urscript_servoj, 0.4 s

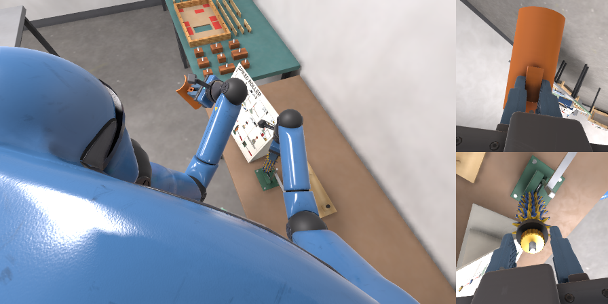R joints -33 25 80 0 -104 120, 501 57 1010, 0 0 -100, -100 -5 0, 44. L joints 2 8 121 -57 -103 -106, 470 408 1200, 14 82 -56, -95 -5 -32, 17. Torso joints 842. Base. Camera 84 33 1747, 39 23 -89, 51 -86 0
servoj([-0.5749, 0.4290, 1.3896, 0.0006, -1.8191, 2.0938]) # right
rq_move(135) # right
servoj([0.0266, 0.1479, 2.1085, -0.9922, -1.8018, -1.8568]) # left
rq_move(208) # left
set_torso([0.842])
set_base([0.000, 0.000, 0.0000])

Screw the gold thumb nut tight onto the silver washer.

servoj([-0.5750, 0.4305, 1.3871, 0.0000, -1.8186, 1.5987]) # right
rq_move(229) # left
